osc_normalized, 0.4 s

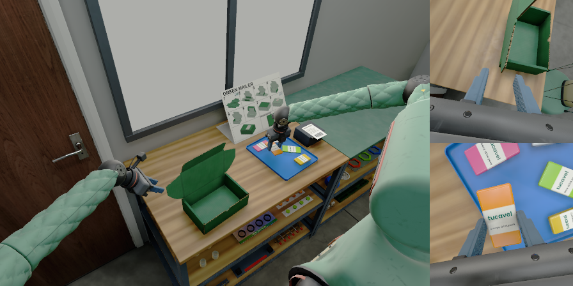R 724 -419 99, 10 -2 -99, -19 -98 0, 49. L 720 204 220, 3 -65 -76, -100 -7 2, 40. Base. Camera 50 389 1022, 62 -41 -66, -56 -83 0

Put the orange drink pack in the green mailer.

[-0.008, -0.003, 0.003, 0.000, 0.000, 0.000, 0.29, -0.003, -0.001, 0.003, 0.000, 0.000, 0.000, 0.26, 0.000, 0.000, 0.000]
